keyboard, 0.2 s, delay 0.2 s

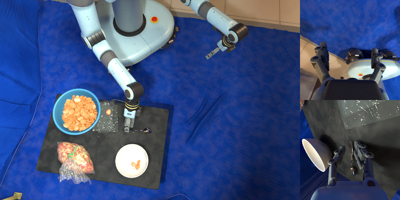R -110 1128 205, -17 82 -55, 15 58 80, 26. L 353 1090 609, -12 98 17, -80 0 -59, 104. Camera 1147, 0 96 30, 100 0 0

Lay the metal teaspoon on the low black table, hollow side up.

R> d2 r18 w9 z19
